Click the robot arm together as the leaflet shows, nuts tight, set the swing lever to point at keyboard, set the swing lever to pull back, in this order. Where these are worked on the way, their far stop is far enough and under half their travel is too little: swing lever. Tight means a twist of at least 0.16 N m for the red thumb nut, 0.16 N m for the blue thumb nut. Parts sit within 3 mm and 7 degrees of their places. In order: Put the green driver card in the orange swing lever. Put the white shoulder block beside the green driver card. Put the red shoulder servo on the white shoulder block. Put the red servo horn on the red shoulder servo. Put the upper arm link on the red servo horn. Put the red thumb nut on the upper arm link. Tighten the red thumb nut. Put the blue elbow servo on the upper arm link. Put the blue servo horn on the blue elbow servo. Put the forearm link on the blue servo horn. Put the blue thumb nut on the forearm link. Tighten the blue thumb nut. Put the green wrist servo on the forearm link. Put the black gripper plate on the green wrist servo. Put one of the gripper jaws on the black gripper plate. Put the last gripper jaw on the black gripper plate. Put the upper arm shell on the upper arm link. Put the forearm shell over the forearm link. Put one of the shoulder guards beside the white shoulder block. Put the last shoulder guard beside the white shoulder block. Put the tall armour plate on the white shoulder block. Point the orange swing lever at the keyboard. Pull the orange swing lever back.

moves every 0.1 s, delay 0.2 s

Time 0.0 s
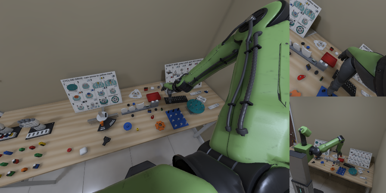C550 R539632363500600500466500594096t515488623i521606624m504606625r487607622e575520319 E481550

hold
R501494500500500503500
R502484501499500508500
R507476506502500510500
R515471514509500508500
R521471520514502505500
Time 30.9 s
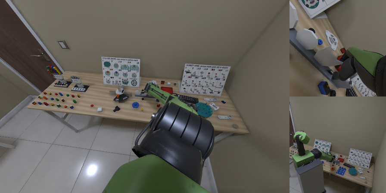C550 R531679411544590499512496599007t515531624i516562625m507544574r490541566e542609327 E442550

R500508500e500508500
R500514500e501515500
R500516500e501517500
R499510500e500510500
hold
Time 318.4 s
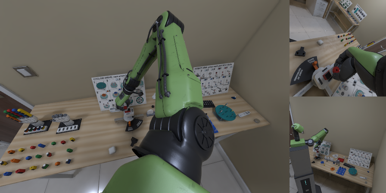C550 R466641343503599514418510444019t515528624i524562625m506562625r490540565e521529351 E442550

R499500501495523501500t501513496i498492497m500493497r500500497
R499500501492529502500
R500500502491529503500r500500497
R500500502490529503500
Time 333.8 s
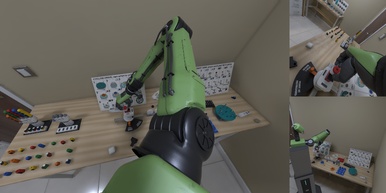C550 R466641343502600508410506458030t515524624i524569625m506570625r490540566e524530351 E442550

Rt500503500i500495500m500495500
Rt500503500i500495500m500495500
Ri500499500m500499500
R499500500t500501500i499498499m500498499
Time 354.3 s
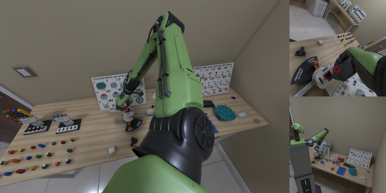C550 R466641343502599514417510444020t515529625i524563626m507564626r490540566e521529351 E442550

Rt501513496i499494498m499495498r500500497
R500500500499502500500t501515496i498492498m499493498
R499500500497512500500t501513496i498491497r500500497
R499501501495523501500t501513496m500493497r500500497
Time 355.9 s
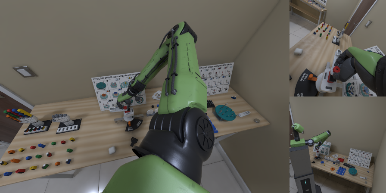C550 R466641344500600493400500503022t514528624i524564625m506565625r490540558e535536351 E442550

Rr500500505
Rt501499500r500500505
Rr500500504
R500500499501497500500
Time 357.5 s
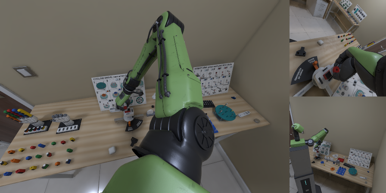C550 R466641343503599513418510444021t515528624i524563626m506564626r490540566e521529351 E442550

Rt501514496i498491497m500493497
R500500500499502500500i498491497r500500497
R500501501498512501500r500500497
R500501501496523501500
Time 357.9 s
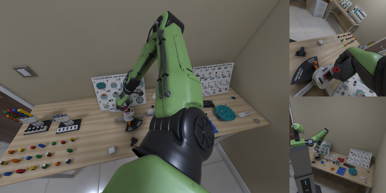C550 R466641343503599513417509445018t515530624i524562626m507563625r490540563e521529351 E442550

R500501502493529502500r500500497
R500501503491530502500r500501497
R500501503490529503500
R501500503490526503500
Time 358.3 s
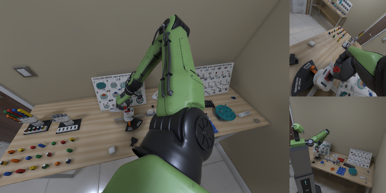C550 R466641344503600502403504478017t514530624i524561626m507563625r490540559e529532351 E442550

R501500502493517503500t503512497r500501498
Rt503509498i499494498m499495498r500501499
R500501500500501500500t501503499i500498499m500498499
Rt499499500i500501500m500501500r500499501
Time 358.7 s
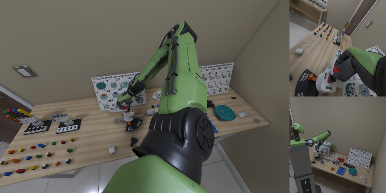C550 R466641344499600492400500503017t514530624i524562626m507563625r490542557e536536351 E442550

Rt499498500i500502500m500502500
Rt499497500i499503500m500503500
Rt500496500i499504500m500504500
Rt501496500i500506499m500504500r500500504
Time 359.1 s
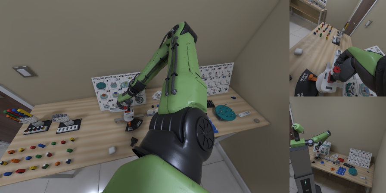C550 R466641344500600492400500503022t514528624i524564626m506565625r490541558e535536351 E442550

R499500500m500503500r500499506
Rt501499501r500499506
Rr500500504
R500499500501497500500
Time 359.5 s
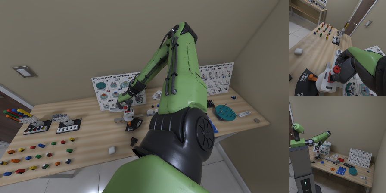C550 R466641344500600492400500503031t515524624i524570625m507569625r490540563e535536351 E442550

R500499499506483499500r500500502
R500498498511468498500r500500501
R499499497513459497500
R499500497512459496500
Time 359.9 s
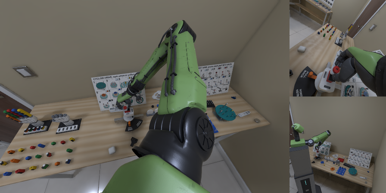C550 R466641344502600500402502480031t515524625i524570625m507569625r490540566e531533351 E442550

R499500498508473497500
R500500499503489499500
hold
hold
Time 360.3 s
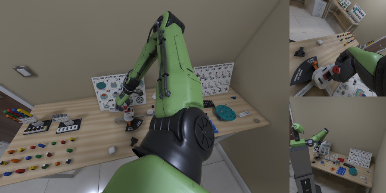C550 R466641343502599513418510444031t515524625i524570625m507569625r490540566e522529351 E442550

hold
hold
hold
R500499500
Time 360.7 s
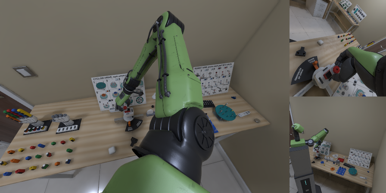C550 R466641343502599513418509444031t515524625i524570625m507569625r490540566e521529351 E442550

hold
hold
hold
Rt500505500i500497501m500497501
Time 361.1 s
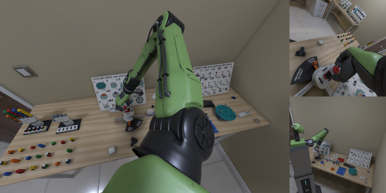C550 R466641343502599513418509444031t515524625i524570625m507569625r490540566e521529351 E442550

Rt500506500m500496501
Rt500506500i500495500m500495500
Rt500505500i500493500m500494500
Rt500500499i500493500m500494500
Ri500496500m500499500
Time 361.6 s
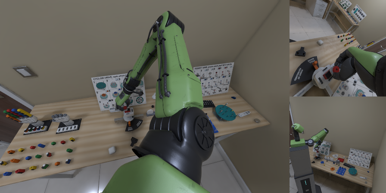C550 R466641343502599513418509444021t515529625i524565626m507564626r490540566e521529351 E442550

Rt501508498i499497498m500498498
Rt501515497i499496498m500496497r500500497
R501500500500502500500t502518495i499494498m499494497
R500500500497512501500m499493498r500500497
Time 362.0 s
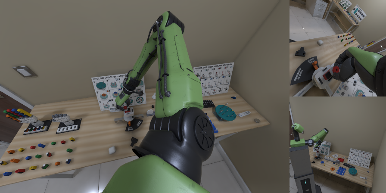C550 R466641343502599513418509444018t515530624i524563625m507563625r490540565e521529351 E442550

R499500500494523501500t501515496i498492498r500500497
R500500501492529502500r500500497
R500499501491530503500r500500497
R500500502490529503500
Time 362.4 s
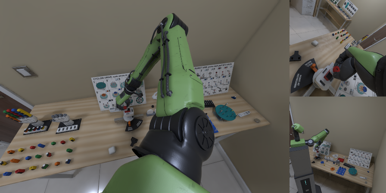C550 R466640343503600505405505468017t513531624i524562625m506562625r490540561e527531351 E442550

R500500503489526503500t506515496i499494498m500493497r500501497
R500500502492517503500
Rt506511497i499496498m500494497
Rt502504499i500499499m500498499r500499501
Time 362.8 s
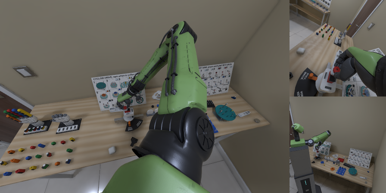C550 R466641344498600491400499502016t511531624i524562625m506563626r490541557e536537351 E442550

Rt500499500i500501500m499500500r500499502
Rt500498500i500502500m499502500
Rt501497500i499503500m500504500
Rt501496500i499504500m500505500
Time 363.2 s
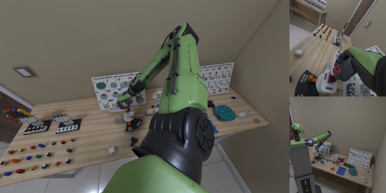C550 R466641344498600490400498503020t510529624i524564625m506564626r490540559e537537351 E442550

Rt502495500i500505500m500505500r500500503
Rt503496500m500503500r500500505
Rt503498500r500500505
Rr500500504
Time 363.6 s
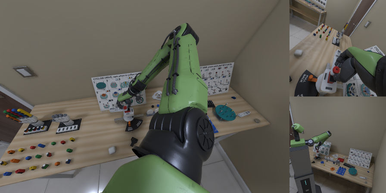C550 R466641344498600490400498503030t512524624i524569625m506570626r490540562e537537351 E442550

R500500499501497500500t501500500
R500499499507483498500
R499499498512468497500
R499499497514459497500t501500500
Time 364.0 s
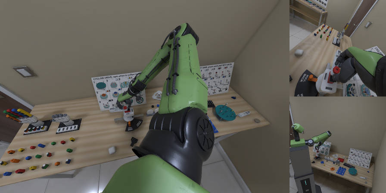C550 R466641344499600494400499494031t514524624i524570625m506570626r490540566e535536351 E442550

R499500497513459497500
R499500498508472498500
R499500499503489499500
hold
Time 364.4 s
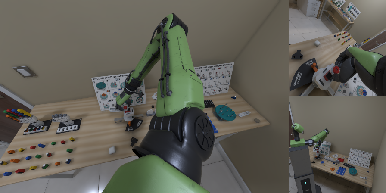C550 R466640343502599512417508445031t515524624i524570625m506570626r490540566e523529351 E442550

R501500500
hold
hold
R501500500499500500500t500503500i500496500m501495500
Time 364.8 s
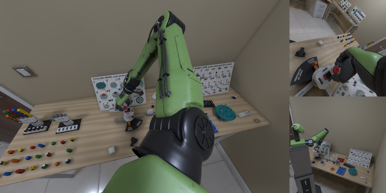C550 R466640343502599512418508444031t515524624i524570625m506570626r490540566e522529351 E442550

Rt500504500
Rt500504500i500496500m500494500
Rt500504500i500496500m500494500
Rt500503500i500496500m500497499
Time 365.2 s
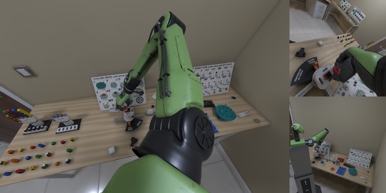C550 R466640343501599511418507444023t515527624i524566625m507565626r490540566e522529351 E442550

Rt500503500i500495500m500500499
Rt500505499i499498499m500495498
Rt501518494i498492497m499489496r500501498
Rt502525491i498488496m499486495r500500497
